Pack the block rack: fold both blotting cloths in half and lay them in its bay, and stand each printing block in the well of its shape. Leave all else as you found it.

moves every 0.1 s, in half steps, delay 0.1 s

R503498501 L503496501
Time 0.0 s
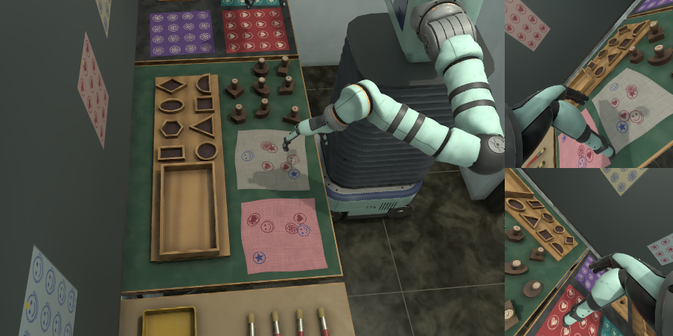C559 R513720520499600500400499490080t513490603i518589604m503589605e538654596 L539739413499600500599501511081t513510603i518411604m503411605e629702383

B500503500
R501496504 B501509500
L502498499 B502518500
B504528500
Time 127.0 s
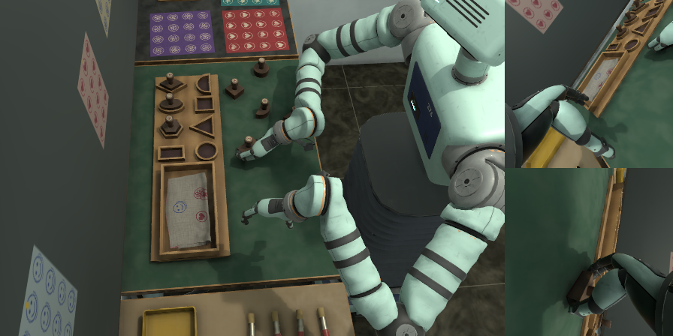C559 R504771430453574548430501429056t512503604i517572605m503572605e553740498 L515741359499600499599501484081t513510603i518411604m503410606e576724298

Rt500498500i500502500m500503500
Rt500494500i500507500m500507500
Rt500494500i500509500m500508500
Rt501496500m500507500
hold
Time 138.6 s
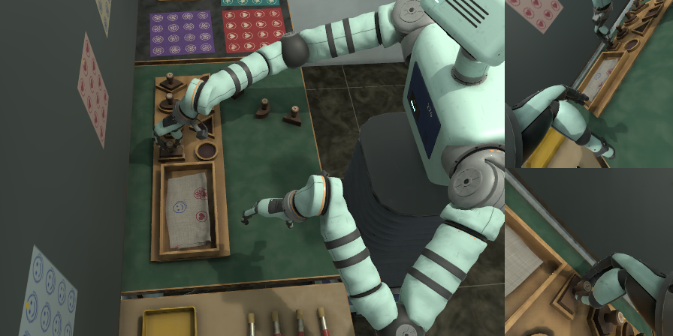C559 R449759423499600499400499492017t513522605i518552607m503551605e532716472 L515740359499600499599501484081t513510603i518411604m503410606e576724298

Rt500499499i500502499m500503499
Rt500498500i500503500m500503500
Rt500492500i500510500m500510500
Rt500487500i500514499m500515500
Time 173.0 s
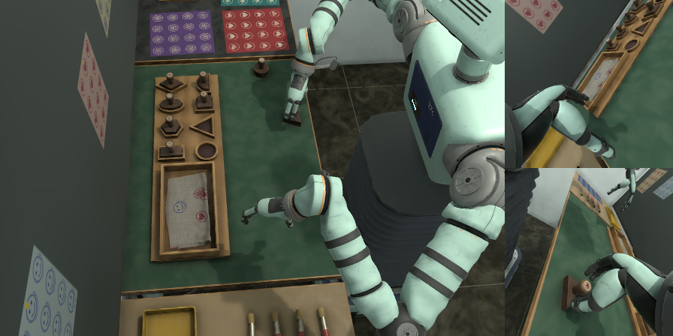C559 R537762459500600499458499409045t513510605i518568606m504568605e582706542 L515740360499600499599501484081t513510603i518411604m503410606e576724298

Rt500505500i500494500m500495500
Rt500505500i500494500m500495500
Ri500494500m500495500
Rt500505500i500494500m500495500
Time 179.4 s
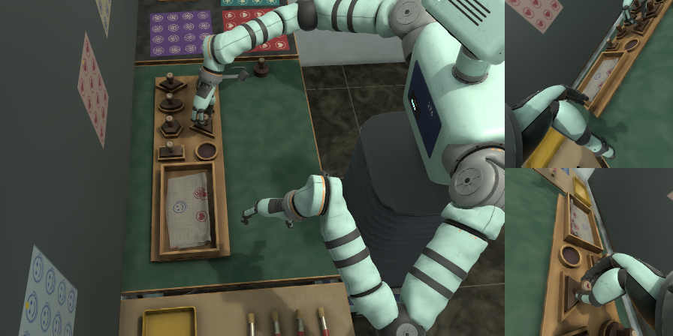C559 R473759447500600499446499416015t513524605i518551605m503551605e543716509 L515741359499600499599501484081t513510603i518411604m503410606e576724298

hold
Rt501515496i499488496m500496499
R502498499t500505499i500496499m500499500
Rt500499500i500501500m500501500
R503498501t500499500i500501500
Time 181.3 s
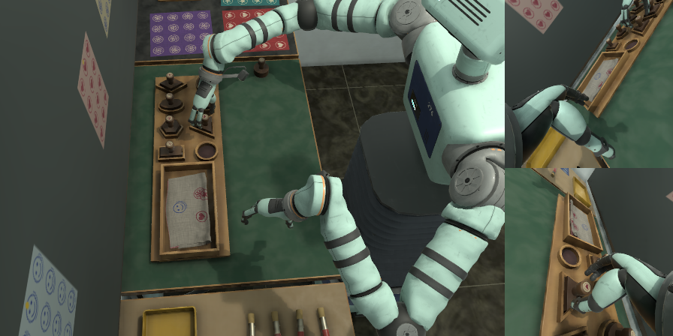C559 R473758447500600499446499416046t513510605i518569606m503568605e543716509 L515741359499600499599501484081t513510603i518411604m503410606e576724298

R509468512500502500500
R514466521500506500500
R522468530500508500500
R533474543500512500500
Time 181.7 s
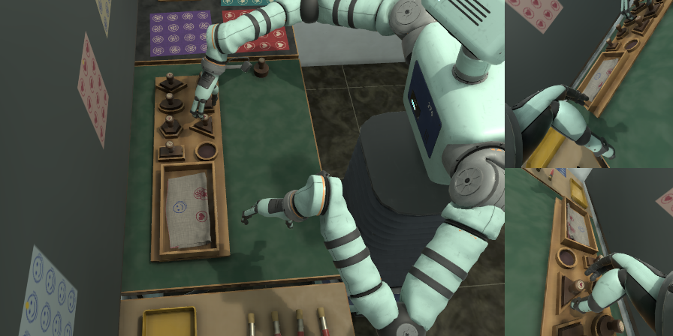C559 R475751450499600499444499417046t513510605i518569606m503568605e544713513 L515741359499600499599501484081t513510603i518411604m503410606e576724298

R542480557500514500500
R548490568499516498500
R551500575499518498500
R551500575499518498500
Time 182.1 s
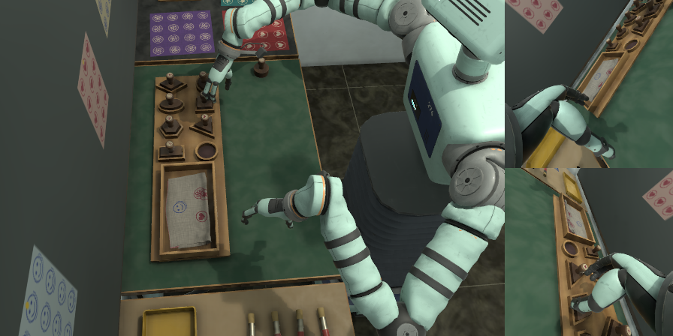C559 R484748463499600499434499424046t513510605i518569606m503568605e554708525 L515740359499600499599501484081t513510603i518411604m503410606e576724298

R551498575499516498500
R551500575502518499500
R551502577502518499500
R551502577499518498500
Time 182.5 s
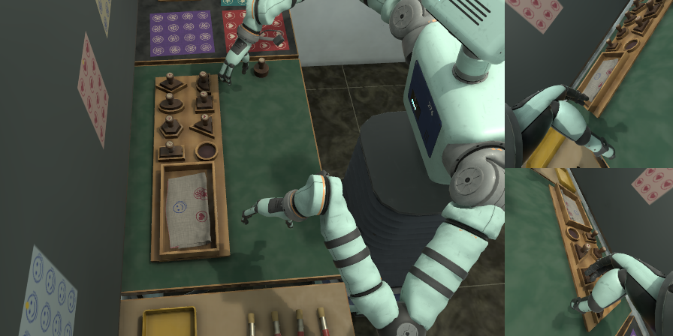C559 R495749480499600500425499434046t513510605i518569606m503568605e569701538 L515740360499600499599501484081t513510603i518411604m503410606e576724298

R551500575499518498500
R549502571502516499500
R545506567502514499500
R539512554499510498500
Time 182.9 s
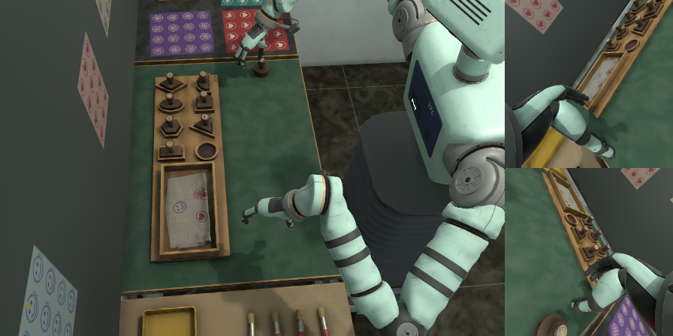C559 R506750496499600500417499444046t513510605i518569606m503568605e584687545 L515740360499600499599501484081t513510603i518411604m503410606e576724298

R533518543499508498500
R524522532
R516524522502504499500
R510524511
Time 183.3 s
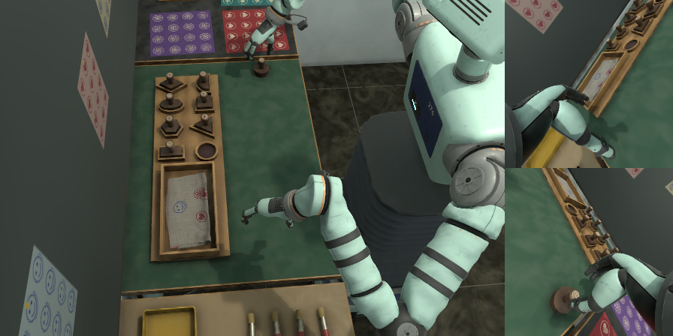C559 R511755505499600499414499449046t513510605i518569606m503568605e589677545 L515740360499600499599501484081t513510603i518411604m503410606e576724298

R508522504
R504518501
R503514501
R502506499
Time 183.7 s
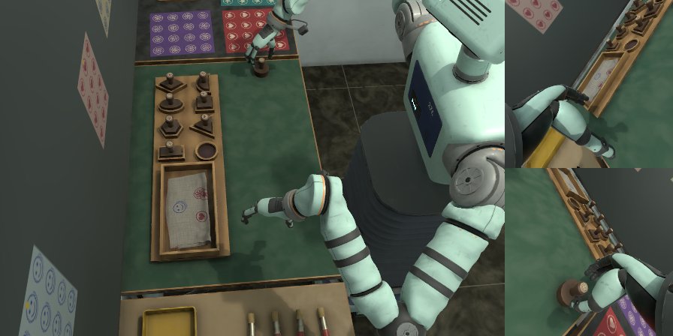C559 R512760506500600500414500450046t513510605i518569606m503568605e590680545 L515740360499600499599501484081t513510603i518411604m503410606e576724298

R504500499
hold
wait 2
R502498499t500506500i500495500m501495500
R502500499
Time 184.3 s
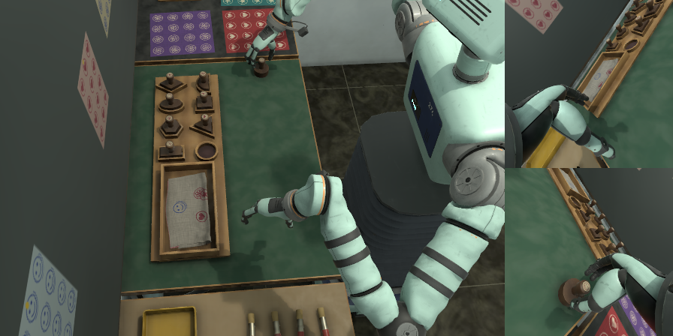C559 R513761506500600500414500450046t513510605i518569606m503568605e590681546 L515740360499600499599501484081t513510603i518411604m503410606e576724298

R502500499t500506500i500495500
Rt500505500i500494500m500495500
Rt500504500i500494500
Rt500505500i500494500m500496501
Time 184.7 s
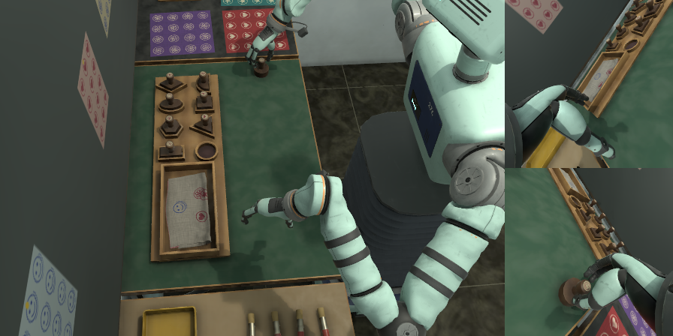C559 R512762506500600500414500450034t513516605i518563606m504563605e590682546 L515740360499600499599501484081t513510603i518411604m503410606e576724298

Rt500505500i500494500m500495501
Rt500505500i500494500m500495500
Rt499505500i500494500m500494500
Rt499505500i500494500m500494500
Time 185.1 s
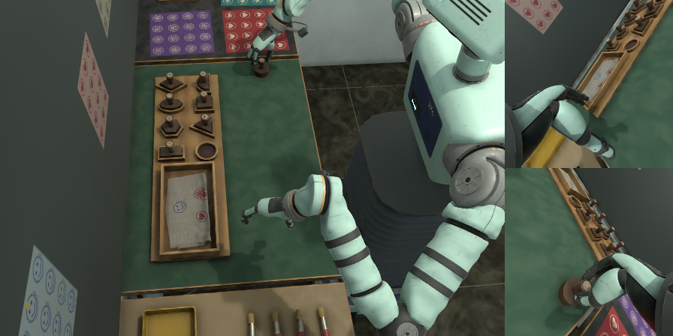C559 R513762506500600500414500450023t513521605i518555606m504557606e590682546 L515740360499600499599501484081t513510603i518411604m503410606e576724298

Rt500500499i500498500m500494500
Rm500494499
Rt501507499i499495499m500498499
Rt501515496i499491497m500498498
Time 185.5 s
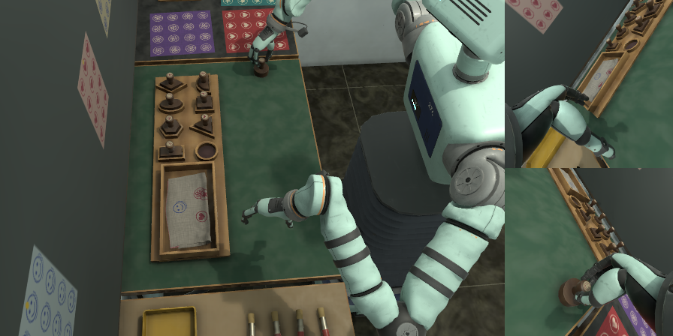C559 R513762506500600500414500450018t513521605i518553606m504552606e590682546 L515740360499600499599501484081t513510603i518411604m503410606e576724298

Rt501519495i499489496m500497498
hold
Ri499489496
Ri499488496m500495498
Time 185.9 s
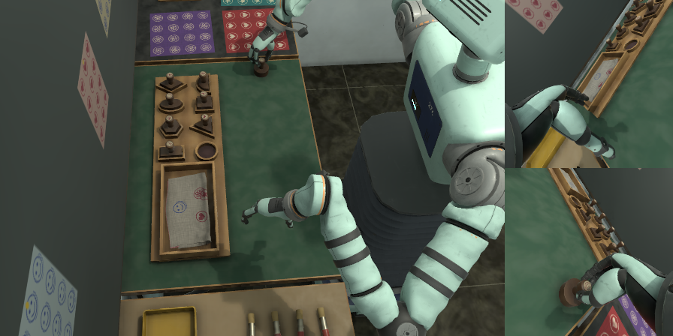C559 R513762506500600500414500450016t512524604i518552606m503552605e590682546 L515740360499600499599501484081t513510603i518411604m503410606e576724298

R501488497t502517495
R501480496t502518495
R499470492
R498464488i499487496
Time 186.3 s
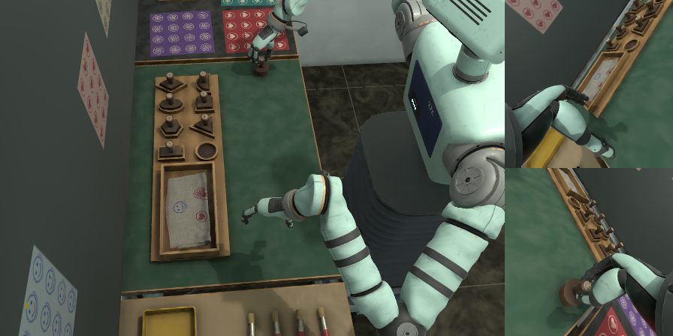C559 R512760506500600500414500450015t512524605i518552606m503552605e590681545 L515740360499600499599501484081t513510603i518411604m503410606e576724298

R496464478500502500500t502518494i499487495
R492464467498504501500
R485470452498504501500t502519494i499486495m501494498
R479480442500504500500
